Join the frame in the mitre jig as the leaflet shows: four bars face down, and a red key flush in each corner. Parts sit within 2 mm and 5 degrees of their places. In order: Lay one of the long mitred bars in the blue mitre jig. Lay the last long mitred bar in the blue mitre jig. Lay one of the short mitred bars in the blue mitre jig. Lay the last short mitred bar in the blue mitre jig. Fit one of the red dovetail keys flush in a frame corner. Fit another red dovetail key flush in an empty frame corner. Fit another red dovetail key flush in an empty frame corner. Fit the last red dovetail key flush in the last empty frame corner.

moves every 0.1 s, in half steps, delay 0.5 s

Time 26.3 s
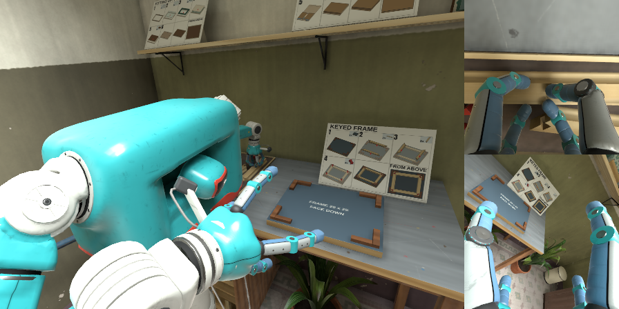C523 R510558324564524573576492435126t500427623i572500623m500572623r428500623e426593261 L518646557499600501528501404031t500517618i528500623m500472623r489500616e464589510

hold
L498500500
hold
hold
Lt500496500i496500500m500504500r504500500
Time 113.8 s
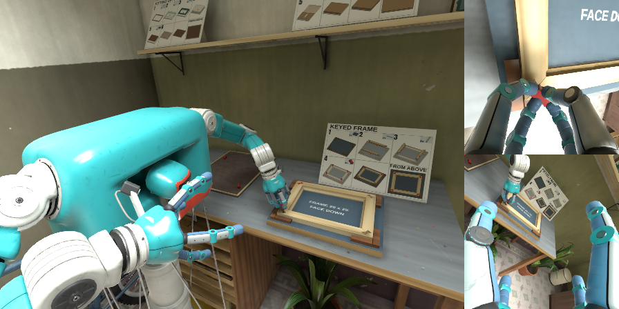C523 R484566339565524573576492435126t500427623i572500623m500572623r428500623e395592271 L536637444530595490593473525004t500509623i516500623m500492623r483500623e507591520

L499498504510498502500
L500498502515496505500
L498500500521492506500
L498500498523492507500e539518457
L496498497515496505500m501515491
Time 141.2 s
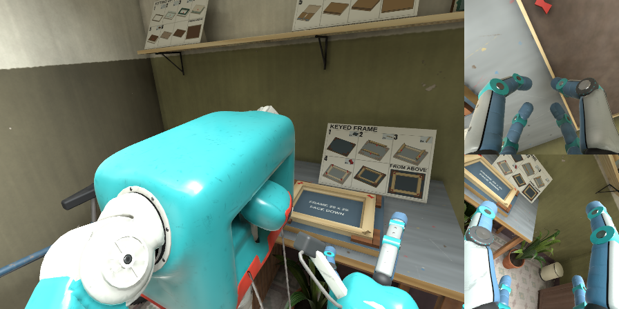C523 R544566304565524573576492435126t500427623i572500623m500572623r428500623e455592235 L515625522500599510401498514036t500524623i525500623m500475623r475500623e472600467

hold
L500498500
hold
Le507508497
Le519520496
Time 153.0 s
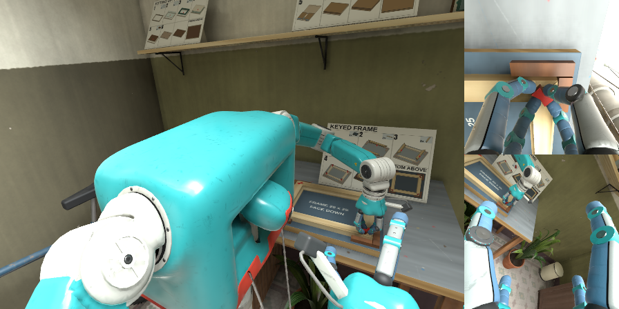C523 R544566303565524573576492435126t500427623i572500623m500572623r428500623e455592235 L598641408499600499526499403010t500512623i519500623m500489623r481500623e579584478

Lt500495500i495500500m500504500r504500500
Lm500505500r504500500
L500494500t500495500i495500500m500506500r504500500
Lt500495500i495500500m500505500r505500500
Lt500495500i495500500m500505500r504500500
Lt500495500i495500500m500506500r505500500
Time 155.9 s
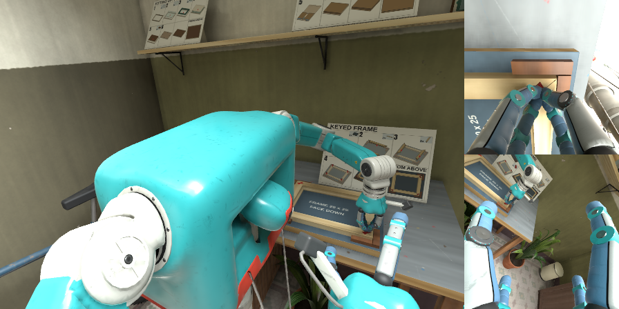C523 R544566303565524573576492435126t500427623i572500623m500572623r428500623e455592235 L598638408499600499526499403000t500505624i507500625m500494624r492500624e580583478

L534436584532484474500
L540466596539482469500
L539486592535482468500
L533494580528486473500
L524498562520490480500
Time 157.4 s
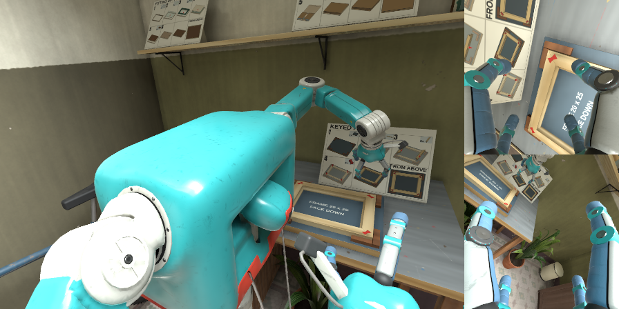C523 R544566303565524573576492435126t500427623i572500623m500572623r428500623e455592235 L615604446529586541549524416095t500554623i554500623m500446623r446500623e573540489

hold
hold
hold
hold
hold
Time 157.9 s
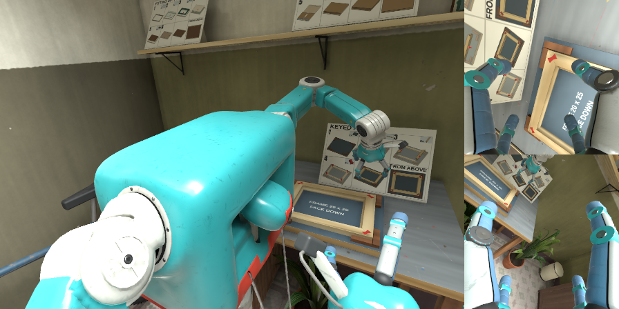C523 R544566303565524573576492435126t500427623i572500623m500572623r428500623e455592235 L615604446529586541549524416095t500554623i554500623m500446623r446500623e573540489

hold
hold
hold
hold
hold
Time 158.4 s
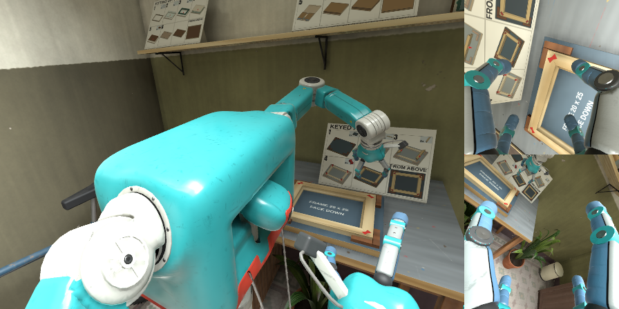C523 R544566303565524573576492435126t500427623i572500623m500572623r428500623e455592235 L615604446529586541549524416095t500554623i554500623m500446623r446500623e573540489

done
